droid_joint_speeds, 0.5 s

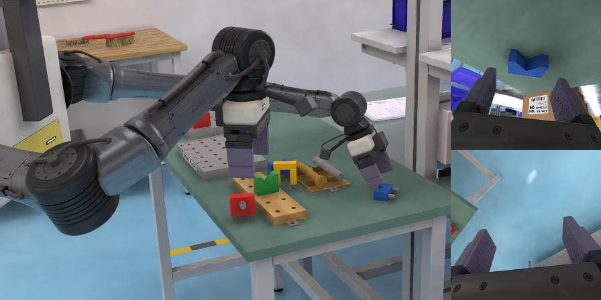R joints 88 28 -64 85 86 -115 56, 576 -159 305, 0 0 -100, 0 -100 0, 94. L joints 73 37 -74 47 77 -60 -3, 742 404 57, 42 -8 -91, 19 98 0, 76. Torso joints 277. Base. Camera 846 -1174 699, -27 90 -34, 96 27 -7

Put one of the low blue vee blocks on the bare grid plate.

[0.00, 0.00, 0.00, 0.00, 0.00, 0.00, 0.00, 0.00, -0.09, -0.05, 0.02, -0.11, 0.00, 0.09, -0.07, 0.19, 0.000, 0.000, 0.000, 0.000]
